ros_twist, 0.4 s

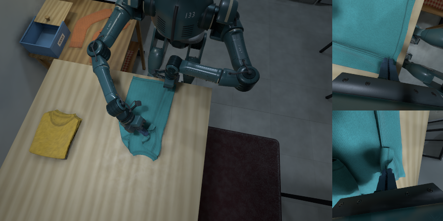R 621 1 39, 19 61 -77, -7 79 61, 3. L 331 32 28, 1 -10 -99, -100 -9 0, 2. Base. Camera 774 118 884, -33 -6 -94, -28 96 4

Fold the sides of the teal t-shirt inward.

right_twist: {linear: {x: 0.001, y: -0.002, z: -0.022}, angular: {x: 0.02, y: 0.01, z: 0.00}}
right_gripper: {position: 0.000}
left_twist: {linear: {x: 0.001, y: 0.000, z: -0.004}, angular: {x: 0.00, y: 0.00, z: 0.00}}
left_gripper: {position: 0.000}
cmd_vel: {linear: {x: 0.000, y: 0.000}, angular: {z: 0.000}}
